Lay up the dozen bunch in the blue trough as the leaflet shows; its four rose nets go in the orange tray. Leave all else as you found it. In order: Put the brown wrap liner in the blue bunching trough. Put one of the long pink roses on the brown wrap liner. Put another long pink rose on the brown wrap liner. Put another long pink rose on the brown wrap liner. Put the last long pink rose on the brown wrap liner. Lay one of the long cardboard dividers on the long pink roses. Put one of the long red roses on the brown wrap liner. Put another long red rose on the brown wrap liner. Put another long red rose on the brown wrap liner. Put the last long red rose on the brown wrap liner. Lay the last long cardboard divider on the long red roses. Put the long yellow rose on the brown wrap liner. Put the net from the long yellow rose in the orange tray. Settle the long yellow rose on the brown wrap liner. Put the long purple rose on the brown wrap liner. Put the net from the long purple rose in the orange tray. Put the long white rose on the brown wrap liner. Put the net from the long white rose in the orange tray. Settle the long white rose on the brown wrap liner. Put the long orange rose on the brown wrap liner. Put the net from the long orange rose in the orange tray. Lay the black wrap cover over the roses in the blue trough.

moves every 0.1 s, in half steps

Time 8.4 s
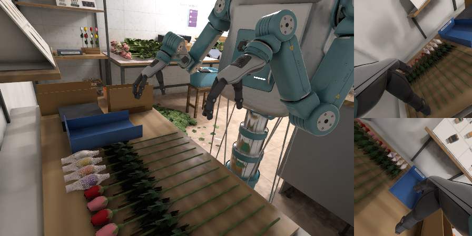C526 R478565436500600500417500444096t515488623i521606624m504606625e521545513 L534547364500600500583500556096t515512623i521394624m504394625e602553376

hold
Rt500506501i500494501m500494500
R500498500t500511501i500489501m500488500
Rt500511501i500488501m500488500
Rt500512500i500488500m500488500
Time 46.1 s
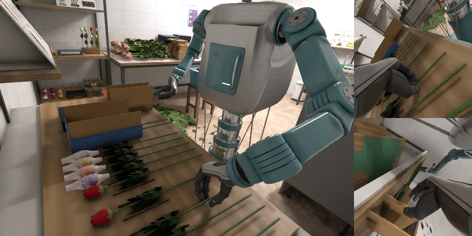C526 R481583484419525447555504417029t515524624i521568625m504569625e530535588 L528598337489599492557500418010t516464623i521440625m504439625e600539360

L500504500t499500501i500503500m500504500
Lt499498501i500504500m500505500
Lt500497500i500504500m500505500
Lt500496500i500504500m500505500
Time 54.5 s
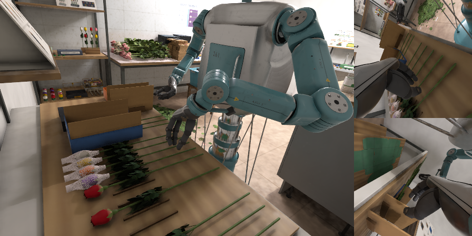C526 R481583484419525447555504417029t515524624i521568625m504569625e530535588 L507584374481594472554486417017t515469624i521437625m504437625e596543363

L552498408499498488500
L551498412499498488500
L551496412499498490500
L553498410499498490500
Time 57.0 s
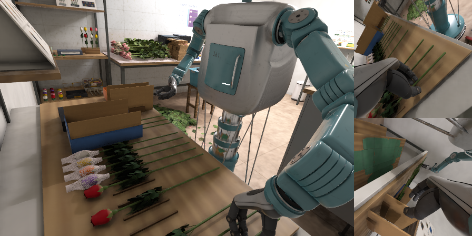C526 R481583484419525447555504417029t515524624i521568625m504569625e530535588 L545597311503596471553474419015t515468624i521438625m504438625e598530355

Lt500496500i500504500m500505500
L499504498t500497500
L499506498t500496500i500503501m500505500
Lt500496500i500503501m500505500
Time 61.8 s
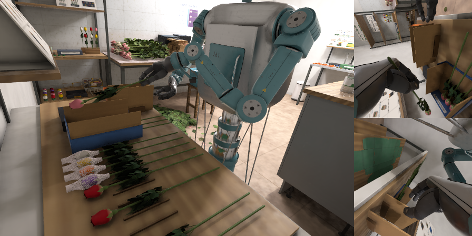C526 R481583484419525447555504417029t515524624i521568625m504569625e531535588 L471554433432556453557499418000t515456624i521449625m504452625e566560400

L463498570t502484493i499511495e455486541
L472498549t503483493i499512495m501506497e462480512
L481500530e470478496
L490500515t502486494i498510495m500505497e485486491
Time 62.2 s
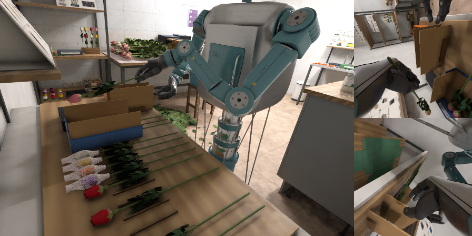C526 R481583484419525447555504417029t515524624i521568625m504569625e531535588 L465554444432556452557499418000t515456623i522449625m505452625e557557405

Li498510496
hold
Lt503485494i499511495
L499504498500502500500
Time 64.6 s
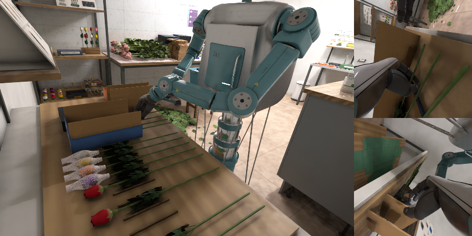C526 R481583484419525447555504417029t515524624i521568625m504569625e531535588 L464597442459588474554500416008t515464624i521440626m504441625e559556402

Li500494500m500494501
hold
hold
hold
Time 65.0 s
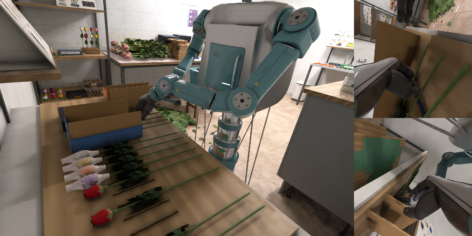C526 R481583484419525447555504417029t515524624i521568625m504569625e531535588 L464597442459588474554500416016t515469624i521437625m504438626e559556402

R485502490t500501500m500499500 L500482500
R470504481502500499500t500503500i500498500 L500464500
R463508477t500501500i500499500m500498500 L499454498
R463510477t500504500i500496500m500495500 L501452498
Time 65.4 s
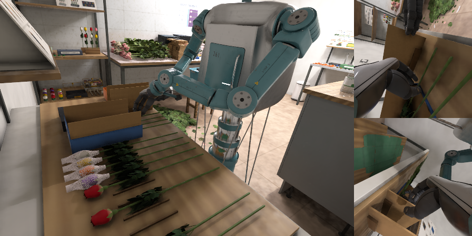C526 R476584481419526448555505417026t515526624i521567625m504568625e526538586 L464591442459587474554500416017t515469624i521437625m504437626e558555400

R470508481i500496500 L502460499
R480504489t500504500i500496500m500495500 L500472500
R490502494t500503500i500496500m500495500 L500484500
R497502497t500503500i500496500m500495500
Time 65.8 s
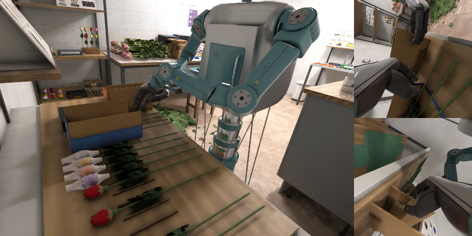C526 R471585478419526447555505417016t516530624i521562625m504561625e521540583 L465584442459587474554500416017t515469624i521437625m504437626e557554399

Rt500503500i500496500m500495500
R498500501t500503500i500495500m500495500
R498500501t500503500i500495500m500495500
Rt499504500i500495500m500495500
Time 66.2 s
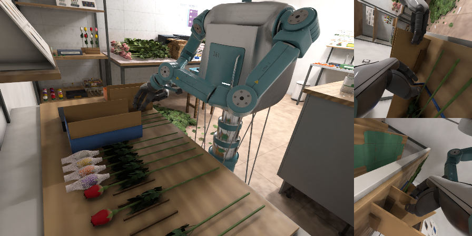C526 R471585477419526447555505417006t516534624i521556625m504555625e521540583 L465584442459587474554500416017t515469624i521437625m504437626e557554399

Ri500495500m500495500
Rt500504500i500495500
Rt500504500
R499496498t500503499i499498499m500498499 L501500498
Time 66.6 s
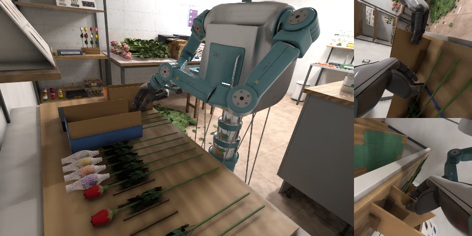C526 R471585477419526447555505417001t515536625i522552626m504552626e521540583 L465584442459588474554500416017t515469624i521437625m504437626e557554399

R493480496t501510497i499494497m500496498 L511498480501500498500
R483458490501500502500t502517493i499489495m501494496 L524498457505500495500t500501500
R475434484t502518493i499488495m501493497 L534496433506500490500
R467416478498500501500t502518493m501492496 L543496418507500488500i500499500m500499499
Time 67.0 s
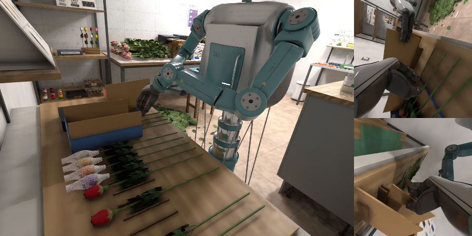C526 R467575475419525447555505417000t515538624i521551625m504551625e517538584 L471584432464590477554500416017t515469624i521437625m504437626e561554393

R465410470495502495500 L549496411507500488500
R466412464489504489500 L550498408507500488500t500501500
R470416456483506482500 L552498406507500488500m500499500
R474424449477506477500 L552496406507500486500i500499500
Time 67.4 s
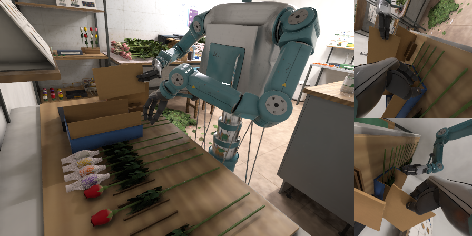C526 R460556466420529448552492415000t515538624i521551625m505551625e507537581 L483583413471594482554500416019t515470624i521436625m504436625e571551379

R478430448474508474500e474544455 L553494403507500486500
R480434447474508474500e482552447 L551494404507500488500t500501500m500499500
R482442449474508474500e486556438 L550496406509500487500
R482452449474508474500e490556432 L548498407509500485500i500499500
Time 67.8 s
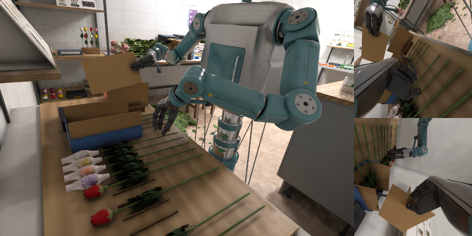C526 R456544455423535447543467416000t515538624i521551625m505551625e502547570 L494582393480597488554500416021t515471624i521436625m504435625e582547369

R485466450474508474500e500556428 L548502407507500486500
R485476452474508474500e509554425 L546506409505500488500
R488484454474508474500e516552426 L544518422504500491500
R488490456474508474500e521548424 L538526438502498493500
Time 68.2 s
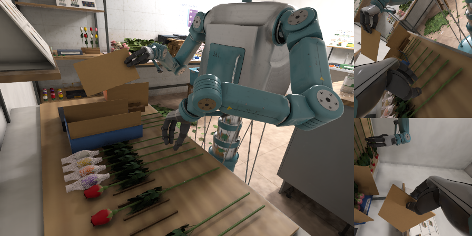C526 R454539446427540444531447421000t515538624i521551625m505551625e503558554 L503584377487599492553500415021t515471624i521435625m504435625e590542363

R490496455474508474500e528544424 L526528458
R490500455474508474500e533538423 L515522477501500498500
R490500455474508474500e535532422 L506512490
R490502455476508473500e537528422
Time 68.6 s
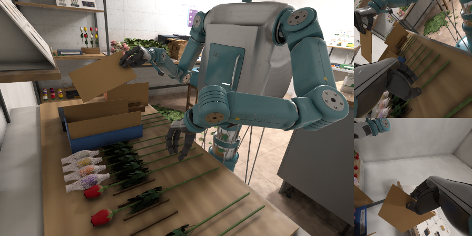C526 R452539435433544440512427433000t515538624i521551625m505551625e510567538 L507588371489599493554500416021t515471624i521435625m504435625e592542362

R492502454476508473500e539522421
R491502457475508476500e539516421
R491502457475508476500e540512423
R489502459477508475500
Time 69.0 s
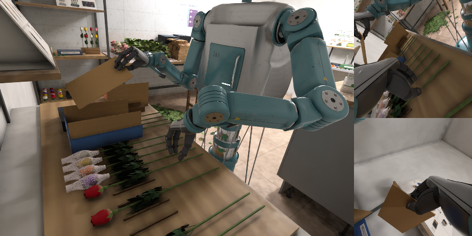C526 R451540426438545436495417445000t515538624i521551625m505551625e519571521 L507588371489599493554500416021t515471624i521435625m504435625e592542362

R490502463479508476500 L500500500
R494502470483506482500
R496502478488504487500e511496472
R496500486492502492500e502496485
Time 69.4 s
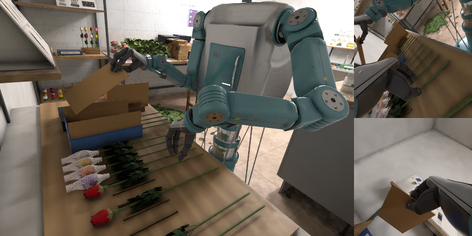C526 R449540419442546433480412457000t515538624i521551625m505551625e524570510 L507588371489599493554500416021t515471624i521435625m504435625e592542362

R498500492495502495500e500498492
Re501500498
R500500500
hold
hold
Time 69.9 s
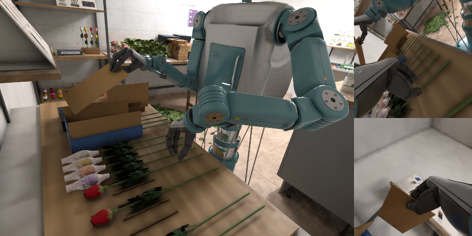C526 R449540418442546433478412459000t515538624i521551625m505551625e524570509 L507588371489599493554500416021t515471624i521435625m504435625e592542362

hold
R496512499507498504500
R493528498514498505500e475500523
R490542494512500499500
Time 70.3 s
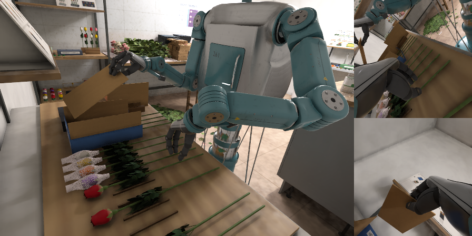C526 R448544418442549435480414453000t515538624i521551625m505551625e521570512 L507588371489599493554500416021t515471624i521435625m504435625e592542362

R488552493506504490500
R487558489500508484500e513500488
R487560491495510483500e513500488
R490548492496508486500e513500488
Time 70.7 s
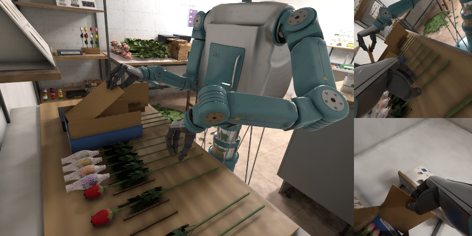C526 R445557416444555438468417455000t515538624i521551625m505551625e523570511 L507588371489599493554500416021t515471624i521435625m504435625e592542362

R492534494497506490500e511500489
R497516497498504494500
hold
R500500500
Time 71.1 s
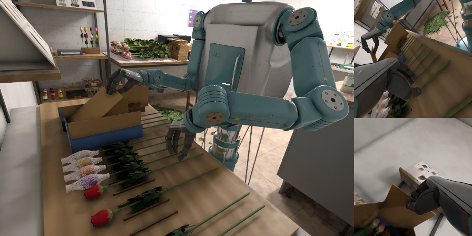C526 R445560416445556439464417456000t515538624i521551625m505551625e525570509 L507588371489599493554500416021t515471624i521435625m504435625e592542362

hold
Rt501516494i499491496m500493496
Rt500512495i499493497m500494497e487500512
Rt500510497i500495498m500495498e475500523
Rt500508497i500496498m500496498e470500527
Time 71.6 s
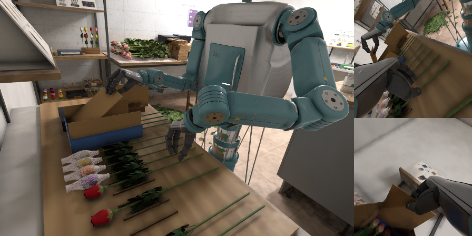C526 R445560416444556439464417456000t515538624i521552625m504551625e522570511 L507588371489599493554500416021t515471624i521435625m504435625e592542362

Rt500507498i500496499e470498527
Rt500506498i499497499m500497498e468496527
Re466494528
Rt499505499e462494529
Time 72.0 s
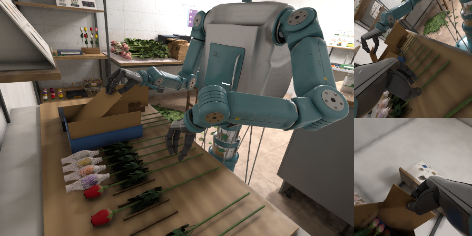C526 R445560416444556439464417456000t515538624i521552625m504551625e515569516 L507588371489599493554500416021t515471624i521435625m504435625e592542362

Re458492528
Rm500498499e454488529
Re450482530
R502504501e453480527
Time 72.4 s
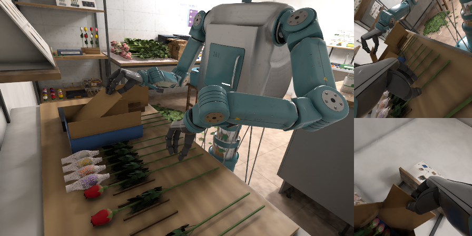C526 R445560416444556439464417456000t515537624i521552625m504551625e506567522 L507588371489599493554500416021t515471624i521435625m504435625e592542362

R508522506503502495500i500497499e482492519
R517542510506506492500t500505498e517506508
R528564513510510489500e542516501
R531578517509512487500e553520498
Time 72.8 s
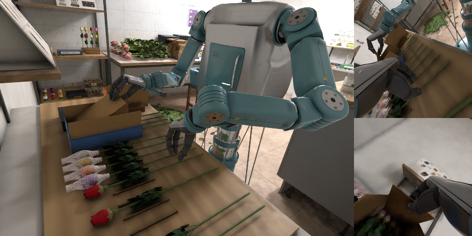C526 R448568418445561443459421455000t515537624i521552625m504551625e507567525 L507588371489599493554500416021t515471624i521435625m504435625e592542362

R523578515508512490500e547516498
R516572512505510495500e531508498
R512566507503508497500e518504499
R510560506503506495500e508502498
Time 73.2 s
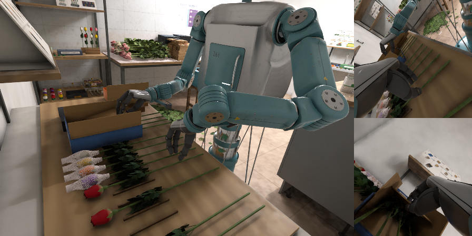C526 R452583421444565450452424455004t514534625i521553626m503554626e515570524 L507588371489599493554500416021t515471624i521435625m504435625e592542362

R507548504e500500500
R507536502503502497500t500508498i500498499m501496498e496500501
Rt500504499i500499500m500498500e496500501
R500506500t500503499i500501500m500499500
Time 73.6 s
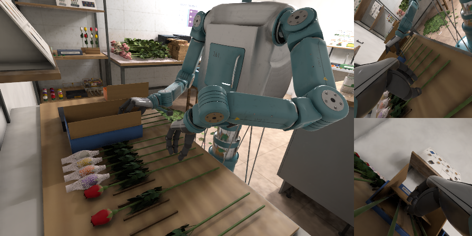C526 R453590421443566451451425456011t514529626i521554626m503556627e515570524 L507589371489599493554500416021t515471624i521435625m504435625e592542362

R500500500501500496500t500502500m500499500
Rt500501499i500501499m500501499
Rt500500499i500502499m500501499
Rt501497499i500508500m500507499
